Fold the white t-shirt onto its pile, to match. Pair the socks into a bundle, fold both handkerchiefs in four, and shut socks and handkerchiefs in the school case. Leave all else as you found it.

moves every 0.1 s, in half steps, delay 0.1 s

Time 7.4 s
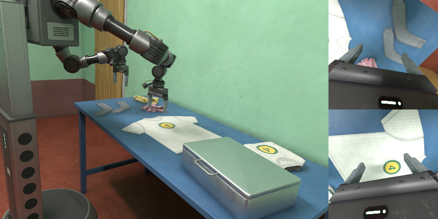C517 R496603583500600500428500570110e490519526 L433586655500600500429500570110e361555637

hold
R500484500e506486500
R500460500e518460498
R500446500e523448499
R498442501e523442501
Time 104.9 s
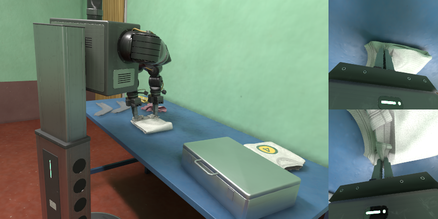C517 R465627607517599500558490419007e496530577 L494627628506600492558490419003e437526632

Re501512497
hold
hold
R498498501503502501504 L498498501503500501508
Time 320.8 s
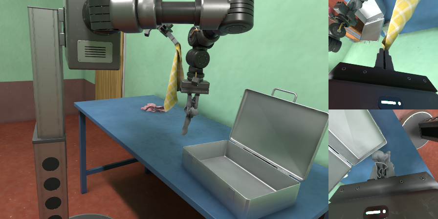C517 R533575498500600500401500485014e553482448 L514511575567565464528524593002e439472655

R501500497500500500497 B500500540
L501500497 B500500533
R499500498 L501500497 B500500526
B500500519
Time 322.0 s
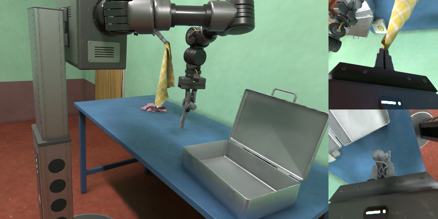C517 R533575515500600500404500471013e559482466 L503511588571565474514523596002e420472657

hold
hold
hold
hold
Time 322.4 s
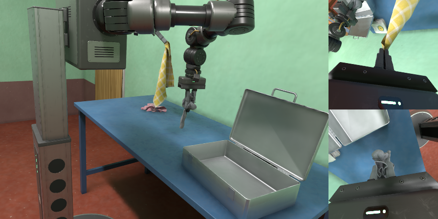C517 R533575515500600500404500471013e559482466 L503511588571565474514523596002e420472657

hold
hold
hold
hold
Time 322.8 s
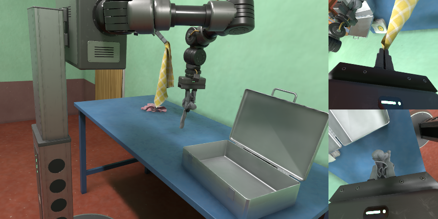C517 R533575515500600500404500471013e559482466 L503511588571565474514523596002e420472657

hold
hold
hold
hold
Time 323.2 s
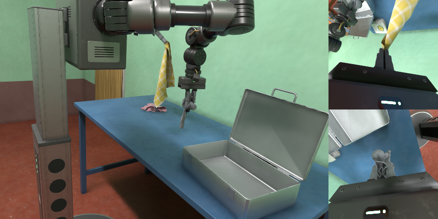C517 R533575515500600500404500471013e559482466 L503511588571565474514523596002e420472657

hold
hold
hold
hold
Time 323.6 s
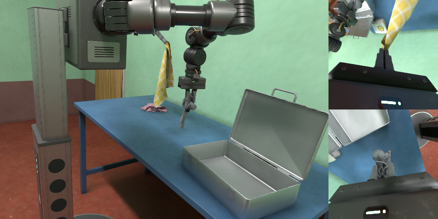C517 R533575515500600500404500471013e559482466 L503511588571565474514523596002e420472657

hold
hold
hold
hold
